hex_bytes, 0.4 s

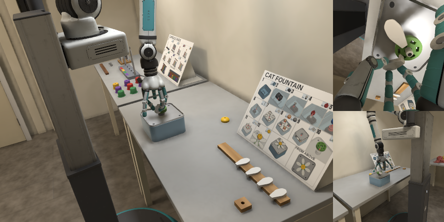R -123 533 1105, -1 99 -14, 98 -3 -22, 29, tips 0 -13 148, 112 -36 130, 16 24 151, -14 22 149, -86 -28 147. Base. Camera 686, -6 45 89, 99 14 0

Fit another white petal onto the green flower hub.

8208A28037897794F7E97800800800800800800800800800800800800800800800800800800
